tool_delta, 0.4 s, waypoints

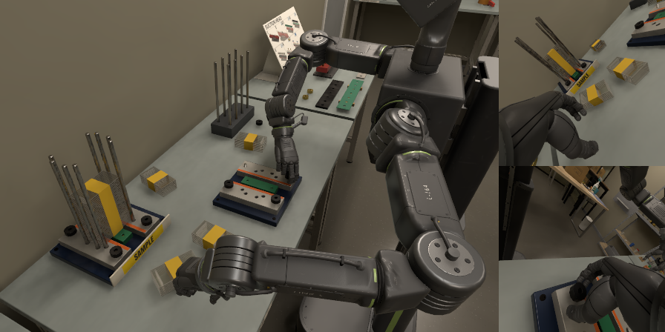R 123 635 785, -1 100 1, 20 1 -98, 38, tips 13 14 104, 20 64 105, 6 64 106, -8 34 55, -18 33 50. L -88 589 368, 0 100 0, 81 0 -59, 43, tips 13 -11 104, 20 -67 105, 5 -67 105, -8 -34 55, -18 -32 50. Base. Camera 691, 0 61 79, 100 -1 0

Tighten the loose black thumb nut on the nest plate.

R501502500499499407501t500500500i500500500m500500500r500500499l500500500 L499501501500500500499t500500500i500500500m500500500r500501499l500500500 B500500500
